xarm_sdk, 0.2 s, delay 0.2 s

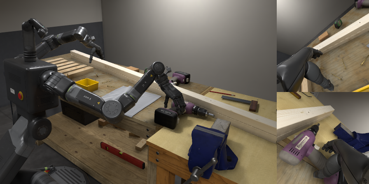R 407 -693 952, 1 0 -100, 5 -100 0, 78, tips 15 -1 125, 21 92 126, 4 93 125, -12 95 122, -28 97 106. L 506 9 1072, 0 0 -100, -100 0 0, 96, tips 15 12 123, 21 -106 124, 4 -106 125, -13 -107 122, -28 -104 102. Camera -490 -1189 1483, 71 58 -40, 63 -78 -1
right.set_servo_cartesian([407.1, -692.7, 952.4, -180.0, -0.4, 2.8])
right.set_gripper_position(695)
right.move_thumb(15.2, -0.8, 124.9)
right.move_index(20.9, 92.0, 126.1)
right.move_middle(4.1, 93.4, 125.3)
right.move_ring(-12.4, 95.2, 121.6)
right.move_little(-28.2, 96.7, 106.2)
left.set_servo_cartesian([506.2, 9.0, 1072.1, 179.8, 0.1, -89.9])
left.set_gripper_position(850)
left.move_thumb(15.1, 12.0, 123.1)
left.move_index(21.1, -105.7, 124.2)
left.move_middle(4.0, -106.2, 125.3)
left.move_ring(-12.5, -106.9, 121.5)
left.move_little(-28.1, -104.4, 102.2)

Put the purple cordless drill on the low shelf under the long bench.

right.set_servo_cartesian([407.2, -693.2, 920.3, -180.0, 0.0, 2.7])
right.set_gripper_position(572)
right.move_thumb(15.2, 13.2, 124.4)
right.move_index(20.9, 86.1, 125.7)
right.move_middle(4.1, 88.6, 125.3)
right.move_ring(-12.4, 89.4, 121.6)
right.move_little(-27.5, 90.9, 108.4)
left.set_servo_cartesian([506.0, 9.2, 1072.4, 179.9, 0.0, -89.9])
